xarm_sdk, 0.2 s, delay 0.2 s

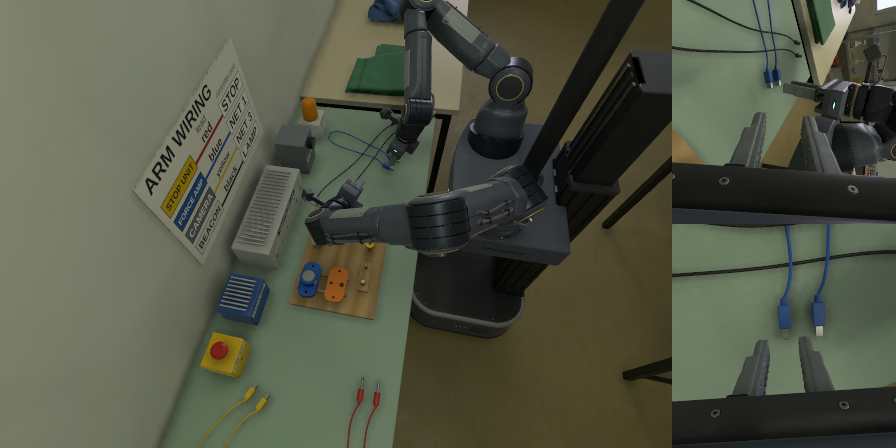R 358 -53 69, 24 -10 -97, -37 -93 1, 27. L 437 159 167, -17 -88 -44, -39 -35 85, 32. Base. Camera 290 758 982, 19 -49 -85, -97 -22 -8
right.set_servo_cartesian([358.0, -53.2, 68.7, 179.5, -14.9, -21.6])
right.set_gripper_position(209)
left.set_servo_cartesian([437.0, 159.4, 167.5, 117.6, -16.5, -19.5])
left.set_gripper_position(250)
base.move(0.0, 0.0, 0.0)

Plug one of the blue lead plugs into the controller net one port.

right.set_servo_cartesian([358.7, -53.9, 65.5, 179.7, -14.9, -21.5])
left.set_servo_cartesian([445.0, 136.8, 177.3, 110.8, -14.1, -22.8])
base.move(0.1, -0.1, 0.0)
